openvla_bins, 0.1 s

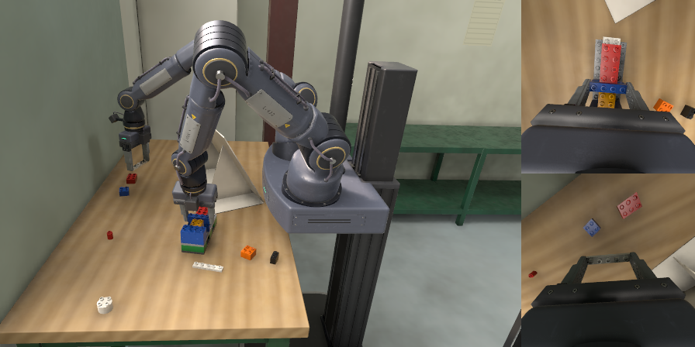R -424 -39 1248, -5 90 43, 33 -39 86, 79. L -176 127 1029, -2 74 67, 99 9 -8, 63. Base. Camera 1439, 4 -90 -43

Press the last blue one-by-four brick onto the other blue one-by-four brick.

128 128 128 128 128 128 160 128 129 128 128 128 128 123 128 128 128
